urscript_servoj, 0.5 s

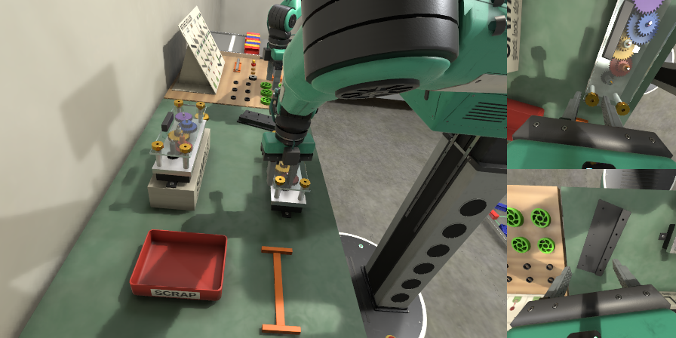R joints 115 71 -138 125 82 -66 41, 431 -367 156, 0 0 -100, -21 98 0, 80. L joints 99 28 -129 123 76 -57 -164, 418 114 101, 1 0 -100, -99 -17 -1, 40. Torso joints 710. Base. Camera 519 657 552, -5 -79 -62, -99 -2 10
servoj([2.0125, 1.2307, -2.4070, 2.1891, 1.4396, -1.1438, 0.7151]) # right
rq_move(70) # right
servoj([1.7312, 0.4855, -2.2463, 2.1510, 1.3323, -0.9953, -2.8548]) # left
rq_move(163) # left
set_torso([0.710])
set_base([0.000, 0.000, 0.0000])

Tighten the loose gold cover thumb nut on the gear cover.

servoj([1.7217, 0.4909, -2.2332, 2.1485, 1.3376, -1.0092, -2.7520]) # left
rq_move(172) # left
set_base([0.000, 0.000, 0.0003])
